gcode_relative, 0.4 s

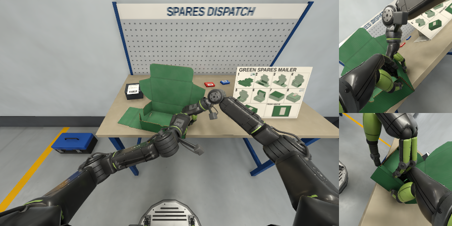R 512 -100 36, 0 3 -100, 16 99 3, 15, tips 18 36 122, 22 67 125, 4 66 125, -13 64 122, -27 65 109. L 451 -78 87, 43 -19 -88, -81 35 -47, 41, tips 15 -18 125, 21 -74 126, 4 -74 126, -12 -74 122, -27 -77 109. Base. Head 0 45. Camera 105 -1 532, 70 0 -71, 0 -100 0

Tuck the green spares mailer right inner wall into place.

T1 G91 G1 X0.3 Y0.2 Z-0.1 A0.0 B0.0 C0.0 S0.5
T1 M100 (thumb) -1.0 -0.9 0.0
T1 M100 (ring) 0.3 -1.0 -0.3
T2 G91 G1 X1.8 Y4.3 Z-4.3 A0.0 B0.0 C0.0 S39.2
